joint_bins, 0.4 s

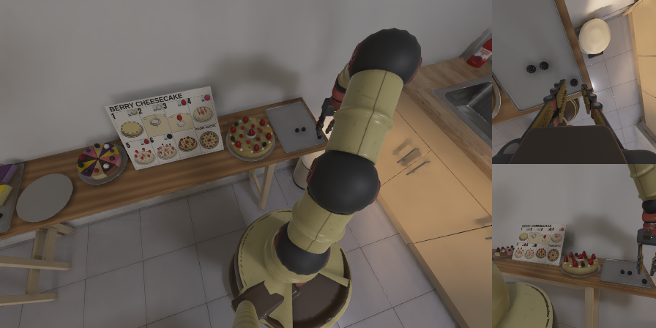R joints 52 22 32 82 0 43 -22, 403 -483 73, 0 0 -100, -51 -86 0, 32. Torso joints 250. Base. Camera 34 152 865, 43 -24 -87, -49 -87 0

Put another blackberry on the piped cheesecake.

128 136 133 126 129 117 127 45 128 128 128 128
